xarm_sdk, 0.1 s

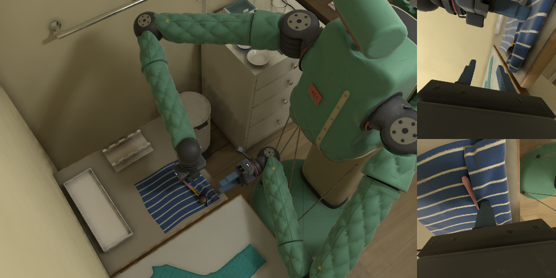R 583 -153 826, 0 0 -100, -100 0 0, 0. L 516 -41 880, 100 1 -3, -3 0 -100, 47. Base. Camera 908 455 2224, -29 -44 -85, -84 55 0
right.set_servo_cartesian([583.4, -153.0, 825.5, -180.0, 0.1, -89.9])
right.set_gripper_position(0)
left.set_servo_cartesian([516.0, -41.0, 880.1, -91.6, 0.2, -89.6])
left.set_gripper_position(362)
base.move(0.0, 0.0, 0.0)

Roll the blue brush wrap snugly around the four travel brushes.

right.set_servo_cartesian([589.1, -152.3, 825.0, -179.9, 0.1, -89.9])
right.set_gripper_position(11)
left.set_servo_cartesian([516.0, -41.1, 880.1, -91.6, 0.2, -89.6])
